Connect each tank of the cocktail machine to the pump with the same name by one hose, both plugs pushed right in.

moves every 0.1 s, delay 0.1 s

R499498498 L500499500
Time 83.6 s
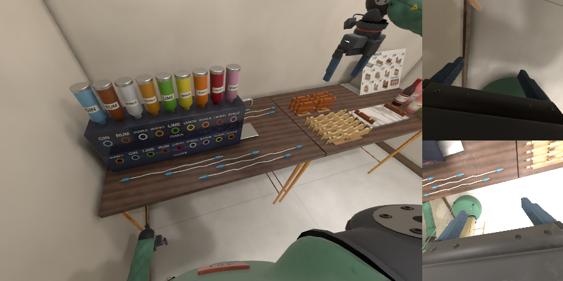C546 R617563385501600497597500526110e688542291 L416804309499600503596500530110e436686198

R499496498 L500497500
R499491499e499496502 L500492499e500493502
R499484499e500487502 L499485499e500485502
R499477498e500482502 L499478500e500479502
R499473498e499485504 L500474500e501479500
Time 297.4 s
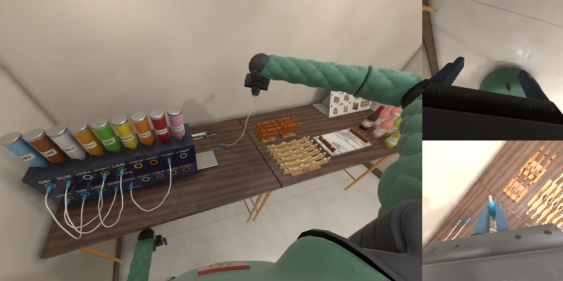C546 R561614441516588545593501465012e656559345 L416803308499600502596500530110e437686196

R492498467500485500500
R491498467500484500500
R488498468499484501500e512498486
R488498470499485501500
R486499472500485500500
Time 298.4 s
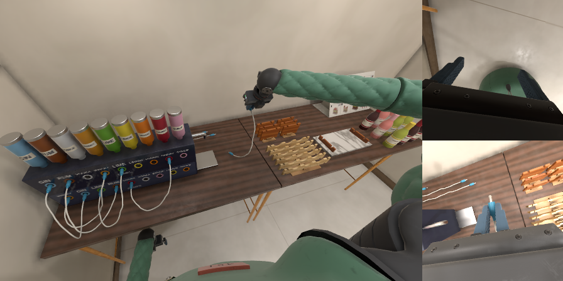C546 R549616411490588547598501520012e667559332 L416802308499600502596501530110e437686197

R461519473500485500500
R461520472499486500500
R464516472500488500500
R466514472500489500500e484507517
R468511471500491500500
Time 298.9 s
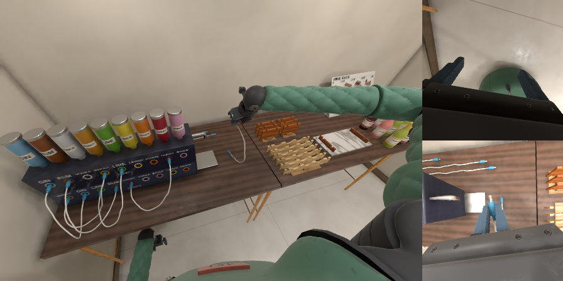C546 R531626397479588543590501543012e661563340 L416802308499600502596501530110e437686196

R469510468500492500500
R469510467500493500500
R471509467499493500500
R470509467499493500500e480509517
R469508469500493500500
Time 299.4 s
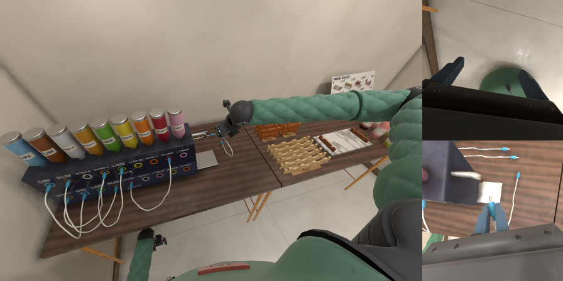C546 R515632381472588539583501556012e652567349 L417802308499600502596501530110e437686196

R468507469500493500500
R467508469500493500500e472513520
R466506474500495501500
R464505478e463513523
R462505479500500500500
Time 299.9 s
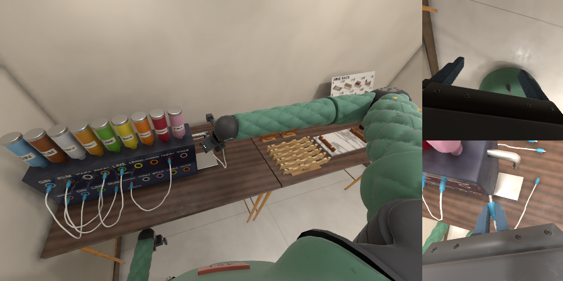C546 R499638367468588535575501566012e638574359 L417802308499600502596501530110e437686196

R462505480
R461504481500502500500e452515522
R461504482
R460504483501502500500
R459505483501503500500e447515516
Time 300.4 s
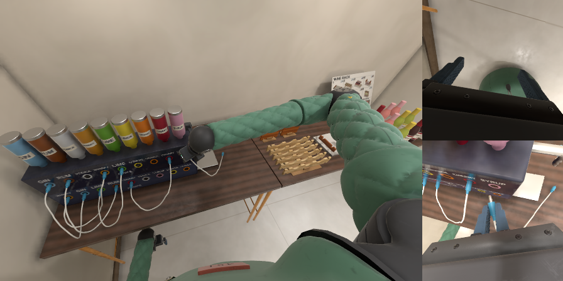C546 R478640357468588536577502564012e615581371 L417801308499600502596501530110e438686196

R458505484500503500500
R458506485500504500500
R460507486500507500500e447518508
R462508488500510500500
R462510490500511500500e447518502
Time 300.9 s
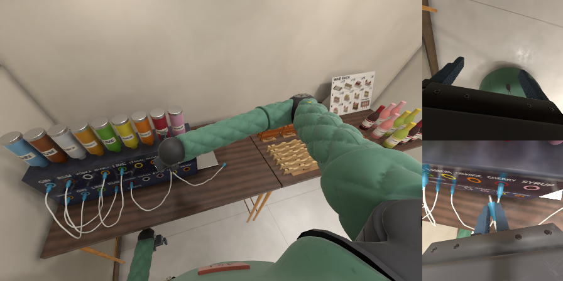C546 R456644350471588538581501558012e587591378 L417802308499600502596501530110e438686196

R461512490501511500500
R461512491501511500500
R462513491500511500500e450520494
R470510493500509501500
R481506495500506501500
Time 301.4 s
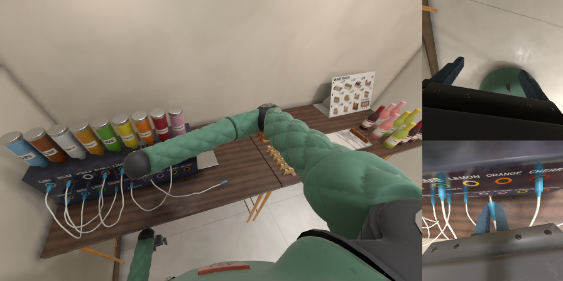C546 R435651345480588543592501540012e558601377 L418802308499600502596500530110e438686196

R492502497500503500500
R499499499
hold
hold
hold
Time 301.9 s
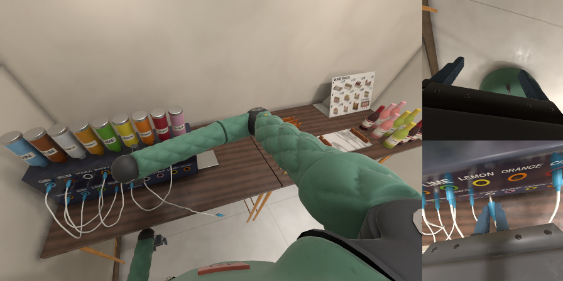C546 R430653344483588544594501535012e552604376 L418802308499600502596500530110e439686196

hold
R501499499
R502499499
R503499499
hold
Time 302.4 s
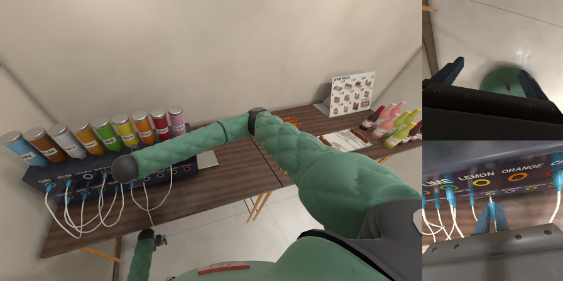C546 R430653344483588544594501535012e552604376 L418802308499600502596500530110e439686196

hold
hold
hold
hold
hold
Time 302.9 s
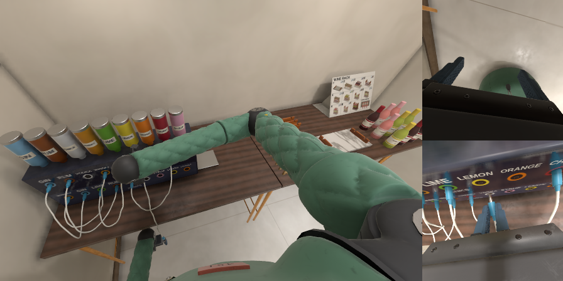C546 R430653344483588544594501535012e552604376 L418802308499600502596500530110e439686196

hold
hold
hold
hold
hold
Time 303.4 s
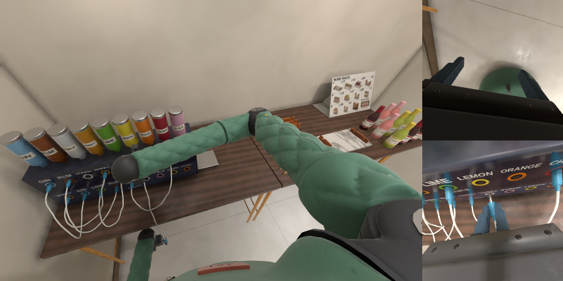C546 R430653344483588544594501535012e552604376 L418802308499600502596500530110e439686196

hold
hold
hold
hold
hold
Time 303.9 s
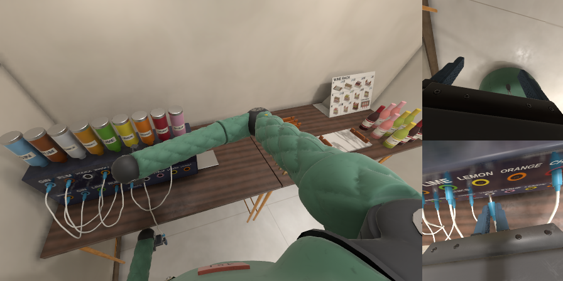C546 R430653344483588544594501535012e552604376 L418802308499600502596500530110e439686196

hold
hold
hold
hold
hold
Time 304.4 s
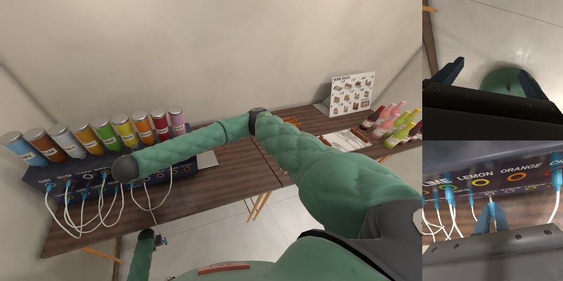C546 R430653344483588544594501535012e552604376 L418802308499600502596500530110e439686196

hold
hold
hold
hold
hold
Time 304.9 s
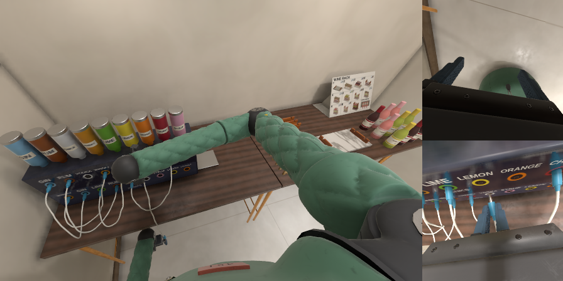C546 R430653344483588544594501535012e552604376 L418802308499600502596500530110e439686196

hold
hold
hold
hold
hold
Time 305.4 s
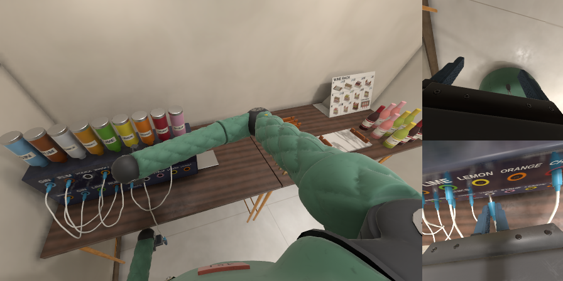C546 R430653344483588544594501535012e552604376 L418802308499600502596500530110e439686196

hold
hold
hold
hold
hold
